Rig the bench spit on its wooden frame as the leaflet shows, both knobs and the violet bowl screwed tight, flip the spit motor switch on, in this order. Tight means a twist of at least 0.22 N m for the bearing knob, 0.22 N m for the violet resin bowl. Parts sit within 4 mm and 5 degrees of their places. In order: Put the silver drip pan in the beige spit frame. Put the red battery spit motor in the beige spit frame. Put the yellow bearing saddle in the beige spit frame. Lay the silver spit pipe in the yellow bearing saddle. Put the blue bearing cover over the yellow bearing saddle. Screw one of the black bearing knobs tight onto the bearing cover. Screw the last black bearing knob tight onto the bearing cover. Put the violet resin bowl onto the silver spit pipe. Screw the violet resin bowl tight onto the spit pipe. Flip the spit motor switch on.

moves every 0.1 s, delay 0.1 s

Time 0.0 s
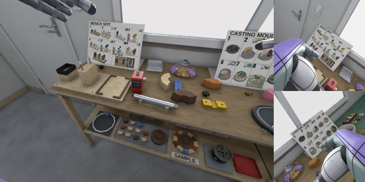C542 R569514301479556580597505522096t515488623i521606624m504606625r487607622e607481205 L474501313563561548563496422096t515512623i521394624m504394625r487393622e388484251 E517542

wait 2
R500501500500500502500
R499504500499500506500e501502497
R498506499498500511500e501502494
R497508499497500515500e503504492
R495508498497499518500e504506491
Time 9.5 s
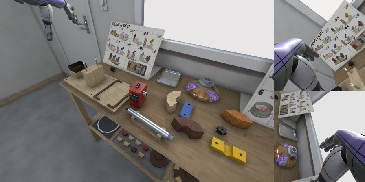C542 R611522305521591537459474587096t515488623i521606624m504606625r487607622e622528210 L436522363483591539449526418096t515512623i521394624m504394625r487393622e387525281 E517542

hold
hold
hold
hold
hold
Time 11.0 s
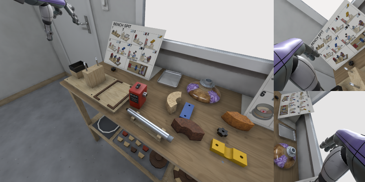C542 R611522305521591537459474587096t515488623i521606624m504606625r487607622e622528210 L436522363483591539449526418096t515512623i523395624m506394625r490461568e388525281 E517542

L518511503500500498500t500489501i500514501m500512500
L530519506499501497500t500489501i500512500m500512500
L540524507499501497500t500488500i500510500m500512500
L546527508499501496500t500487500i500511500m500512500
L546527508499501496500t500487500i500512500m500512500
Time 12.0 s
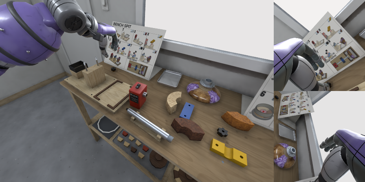C542 R611522305521591537459474587096t515488623i521606624m504606625r487607622e622528210 L479547370497593536451530418031t515478624i524433626m506430625r490460566e406535299 E517542

L545528508500501496500t500491500i500505500m500505500
L544528507500500496500t500497500m500504500
L545528507499501495500t500496500
L545528508499501495500t500497499i500502499m500503499e532515512
L545529508500501496500t501492498i499504498m500504498r500500497e533515510
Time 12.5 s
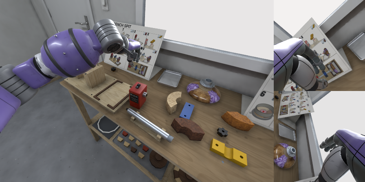C542 R611522305521591537459474587096t515488623i521606624m504606625r487607622e622528210 L503562374505594534452532418017t515470624i524438626m506438625r490460566e423544307 E517542

L544529507500501496500t500499500i500499500m500499500r499500500e533516508
L543529507500501495500m500498501r500500501e534517506
L543529508500501495500e536517504
L545530508500501496500e539517502
L544531508500500496500e539515500
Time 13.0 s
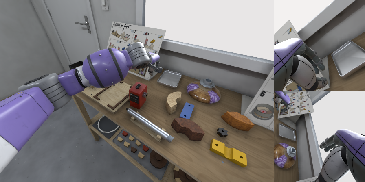C542 R611522305521591537459474587096t515488623i521606624m504606625r487607622e623528210 L525577377512594533453535419016t515468624i524438625m506437625r490460566e438551310 E517542

L542531507500500496500
L536530506500501496500
L527527505500501497500
L516518504
L506507502501500499500
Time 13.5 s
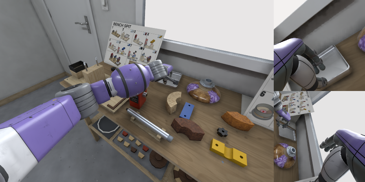C542 R611522305521591537459474587096t515488623i521606624m504606625r487607622e622528210 L545593380518593532455537419016t515469624i524437625m506437625r490460566e459559308 E517542

hold
hold
L499500500
hold
L500502500
L499507500
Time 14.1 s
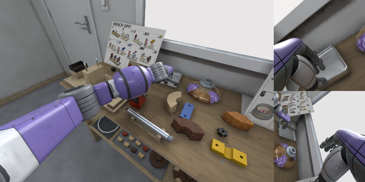C542 R611522305521591537459474587096t515488623i521606624m504606625r487607622e622528210 L545593380518593533455538419016t515469624i524437625m506437625r490460566e459559308 E517542

L499513500
L499515500
L500513500
L500508500
hold
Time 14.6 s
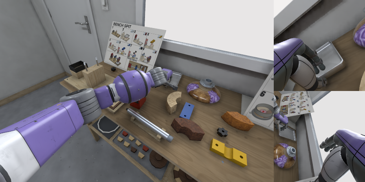C542 R611522306521590537459474587096t515488623i521606624m504606625r487607622e623529210 L545598381519592533455538419016t515469624i524437625m506437625r490460566e460562307 E517542

hold
Li500501500m500501500
Lt500495500i500505500m500505500
hold
Lt500495500i500506500m500506500
Lt500496500i500506500m500506500
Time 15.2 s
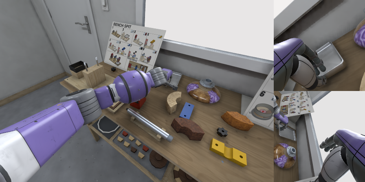C542 R611522306521590537459474587096t515488623i521606624m504606625r487607622e623529210 L545598381519592534455539419007t515464624i524442626m506442626r490460566e460562307 E517542

Lt500496500i500506500m500505500
Lt500496500i500505500m500505500
Lt500498500i500502499m500501499
Lt501491497i498506498m500505497r500500498
Lt502482492i497510495m499509494r500500497
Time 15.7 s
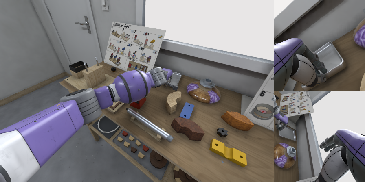C542 R611522306521590537459474587096t515488623i521606624m504606625r487607622e623528210 L545598381519592534455538419000t515461625i524447626m506446626r490460566e460562307 E517542

Lt503476489i496513494m499512493
Lt502478490m499511494r500500497
Lt503478490r500500497
L500503499r500500497
L500497499r500500497
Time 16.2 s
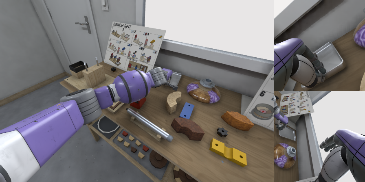C542 R611522306521590537459474587096t515488623i521606624m504606625r487607622e623528210 L545598381519592533455538419000t515460624i522447625m506447625r490460561e460562307 E517542

L499485498
L498470495m500511495r500499497e491486507
L494462486
L488460477499501500500r500499498
L482462471499502500500t502482492r500499498
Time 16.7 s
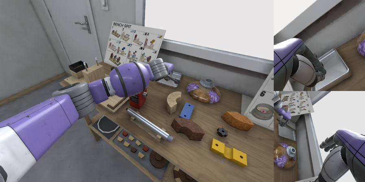C542 R611522305521591537459474587096t515488623i521606624m504606625r487607622e622528210 L542583375519593533455538419000t516456622i522449625m507451624r490459557e453557309 E517542

L478466469
L473469468500502501500r500499499e466490500
L469472469499503501500e462488499
L463475471499503500500i498511496e459489495
L460479474499502500500t501489496i500507498m499504498r499499498e458491491
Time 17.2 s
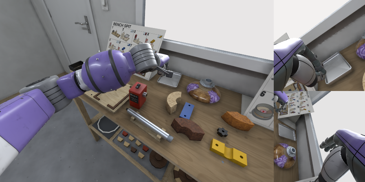C542 R611522305521591537459474587096t515488623i521606624m504606625r487607622e622528210 L527567358520593532451538421000t516456623i522449625m507451624r490457556e434552309 E517542

L456483477499502500500t500499499i501503499m499500500e455490487
L453488481499502501500t500501500i501501500m499498501r500499500e452489483
L450491484499502501500r500501503
L449495487499502500500r500502504
L448500490500502500500r500502504
